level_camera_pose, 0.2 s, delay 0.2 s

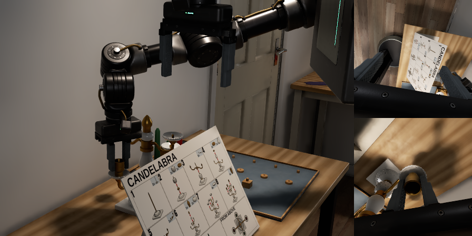R -137 530 1236, 0 100 0, -85 0 -52, 28. L 37 200 871, 0 100 0, -83 1 55, 110. Camera 1507, 1 31 95, 100 -3 0
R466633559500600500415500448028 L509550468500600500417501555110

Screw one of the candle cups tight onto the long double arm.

R466632559500600500415500448039 L510550468500600500417500555110
